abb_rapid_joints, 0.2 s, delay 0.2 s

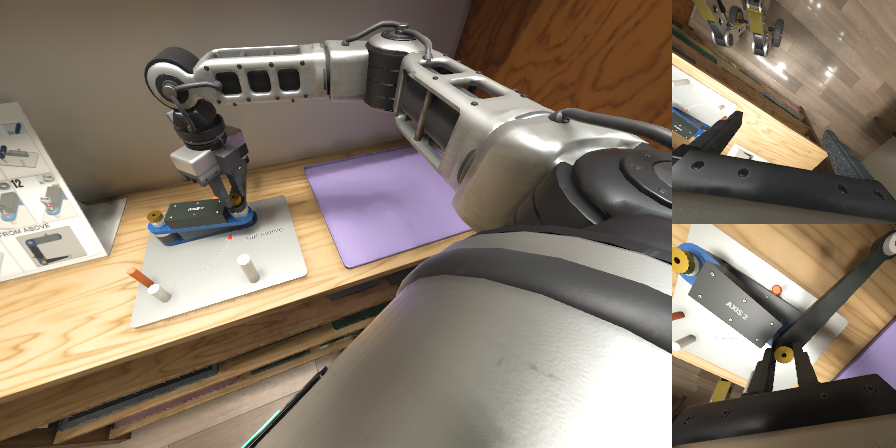R joints 91 31 -91 87 -89 89 34, 492 -128 113, 0 1 -100, 38 -93 -1, 25. L joints 3 126 27 113 135 -99 34, 300 310 353, 0 0 -100, 0 100 0, 110. Torso joints 368. Base. Head -42 50. Camera 97 -51 436, 48 -43 -77, -67 -74 0
T_ROB_R: MoveAbsJ [90.5,30.8,-90.6,87.2,-89.3,89.4,34.0], vmax, fine, tool0;
T_ROB_R: g_MoveTo 25.0;
T_ROB_L: MoveAbsJ [2.9,126.0,27.0,112.7,135.1,-98.8,34.4], vmax, fine, tool0;
T_ROB_L: g_MoveTo 110.0;
Set_torso [367.5];
Set_base [0.0,0.0,0.0];
Set_head [-42.1,50.0];

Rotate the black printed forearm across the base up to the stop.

T_ROB_R: MoveAbsJ [90.5,29.7,-90.6,80.7,-89.3,90.0,20.4], vmax, fine, tool0;
T_ROB_R: g_MoveTo 0.0;
T_ROB_L: MoveAbsJ [2.9,126.0,27.0,112.7,135.1,-98.8,34.5], vmax, fine, tool0;
Set_head [-42.0,50.0];
